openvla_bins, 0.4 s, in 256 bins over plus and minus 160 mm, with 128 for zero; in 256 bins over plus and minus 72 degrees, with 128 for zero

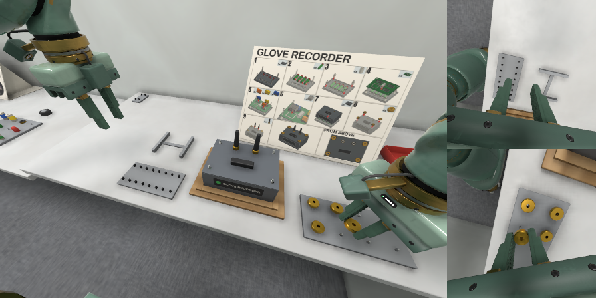R 245 141 279, 0 71 70, -25 -68 69, 23. L -261 -71 343, 0 71 70, 27 -68 69, 32. Base. Camera 1183, 0 -71 -70

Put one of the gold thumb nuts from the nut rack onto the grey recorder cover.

99 95 119 128 128 128 43 128 128 128 128 128 128 75 128 128 128
